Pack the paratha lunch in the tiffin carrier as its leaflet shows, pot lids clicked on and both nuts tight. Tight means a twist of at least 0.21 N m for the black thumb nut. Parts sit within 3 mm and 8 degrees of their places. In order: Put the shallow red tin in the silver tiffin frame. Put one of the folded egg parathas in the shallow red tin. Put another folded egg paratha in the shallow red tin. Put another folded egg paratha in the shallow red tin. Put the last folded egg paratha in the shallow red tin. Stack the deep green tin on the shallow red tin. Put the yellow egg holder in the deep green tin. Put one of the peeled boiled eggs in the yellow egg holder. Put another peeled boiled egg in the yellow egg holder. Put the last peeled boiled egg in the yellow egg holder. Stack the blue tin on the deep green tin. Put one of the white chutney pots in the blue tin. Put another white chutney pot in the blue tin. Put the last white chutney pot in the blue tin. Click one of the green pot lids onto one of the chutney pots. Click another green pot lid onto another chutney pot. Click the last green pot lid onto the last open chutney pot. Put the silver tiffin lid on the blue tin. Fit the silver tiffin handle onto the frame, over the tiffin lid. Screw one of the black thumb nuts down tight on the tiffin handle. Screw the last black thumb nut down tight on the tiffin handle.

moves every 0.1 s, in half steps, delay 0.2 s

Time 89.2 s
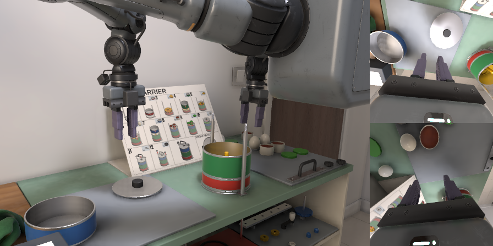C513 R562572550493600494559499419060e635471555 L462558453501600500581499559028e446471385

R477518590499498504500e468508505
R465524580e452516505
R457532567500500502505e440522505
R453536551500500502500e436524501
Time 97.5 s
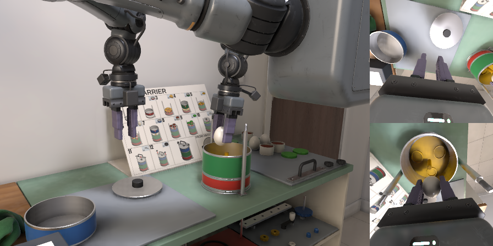C513 R527569482488599493548499412042e577474540 L462558453501600500581499559028e446470385

R498508500
hold
hold
hold
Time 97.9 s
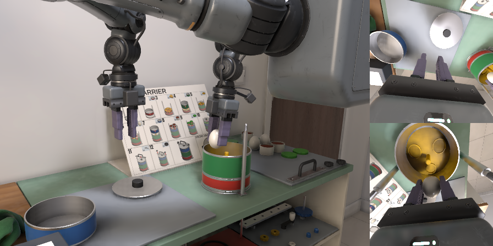C513 R525570481488599493548499412042e576475540 L462558453501600500581499559028e446470385

R498504500500502500500
R498512500
R500520498
R500524498
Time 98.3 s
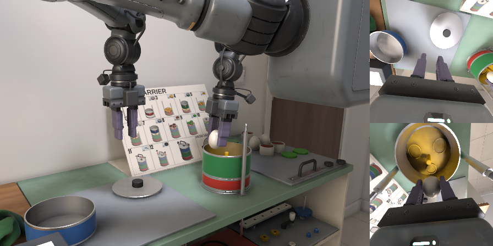C513 R525572481488599493547499412042e575476539 L462558453501600500581499559028e446470385

R500528498e493512497
R500530500
R500532500
R500536500
